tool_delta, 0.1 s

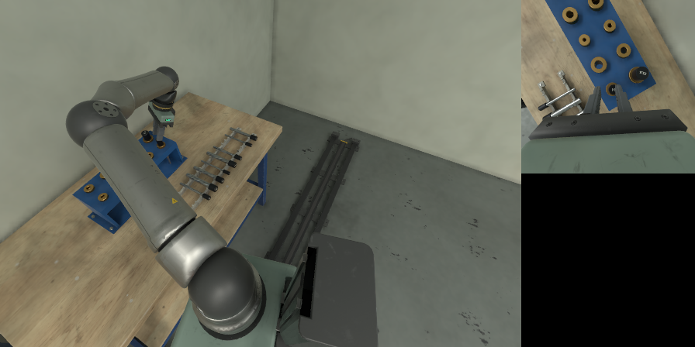R -390 625 652, -39 90 -20, -58 -7 81, 26. Base. Camera 827, 0 80 60, 100 0 0

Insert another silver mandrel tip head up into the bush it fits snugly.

R498484493495492483500 B500500500
